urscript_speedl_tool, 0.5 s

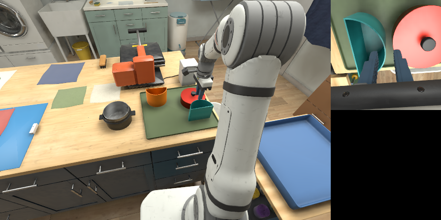R 171 515 576, 0 100 0, -21 0 98, 24. Camera 645, 0 74 68, 100 0 0

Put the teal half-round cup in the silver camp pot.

speedl(in_tool([-0.001, -0.004, 0.060, 0.00, 0.00, 0.00]), a=5)
rq_move(200)
